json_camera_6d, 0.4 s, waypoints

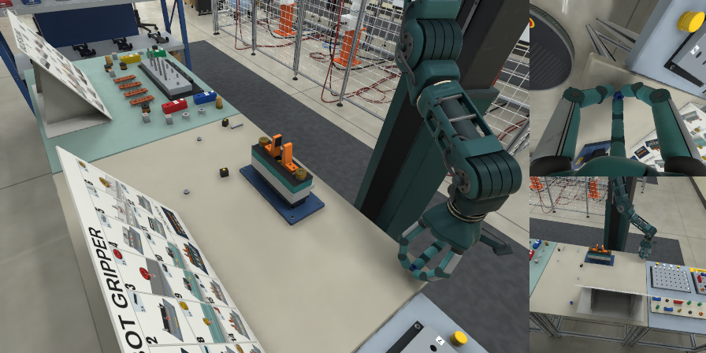R 303 182 590, -35 81 47, -76 5 -65, 12, tips 0 -15 151, 13 7 151, -12 7 151. Base. Camera 551, 4 -73 -68
{"arm": {"position": [0.303, 0.182, 0.590], "rotation": [0.549, 0.586, -0.596, -0.760, 0.053, -0.648], "gripper": 0.012, "thumb": [0.000, -0.015, 0.151], "index": [0.013, 0.007, 0.151], "middle": [-0.012, 0.007, 0.151]}, "base": [0.000, 0.000, 0.000]}

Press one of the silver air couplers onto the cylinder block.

{"arm": {"position": [0.304, 0.166, 0.575], "rotation": [0.549, 0.586, -0.596, -0.760, 0.053, -0.648], "gripper": 0.000, "thumb": [0.000, -0.008, 0.148], "index": [0.004, 0.002, 0.145], "middle": [-0.003, 0.002, 0.145]}, "base": [0.000, 0.000, 0.000]}
